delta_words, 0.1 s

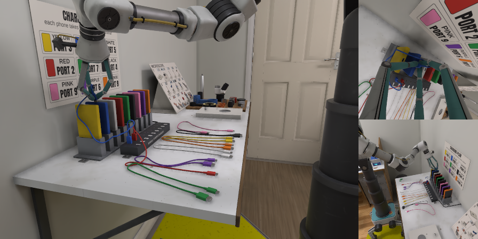R -266 108 717, -25 84 48, 34 -39 86, 0, tips 0 -6 195, 4 5 201, -1 6 199. Base. Camera 286, 0 25 97, 100 2 0

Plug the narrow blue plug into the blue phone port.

R down 2 away 1 tipaway 0 open 74t500532485i450469463m545468465 B500500500
